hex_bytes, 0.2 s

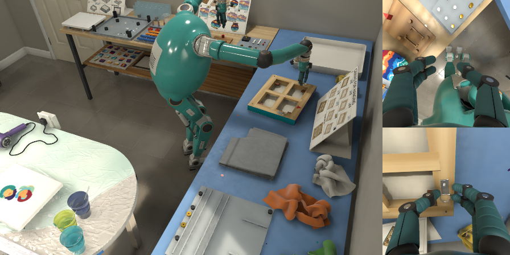R 596 1172 1670, 7 100 -3, 54 -2 84, 21, tips 0 -20 145, 12 20 147, -12 18 147. L 142 975 2105, 0 100 1, 28 1 -96, 40, tips 0 29 146, 12 -28 147, -12 -28 147. Base. Camera 2027, -4 67 74, 100 7 0

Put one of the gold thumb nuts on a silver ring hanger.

7FF8067D4800800800D0E800800800800800800800800800800800800800800800AE0800800800800800800800800800800800800
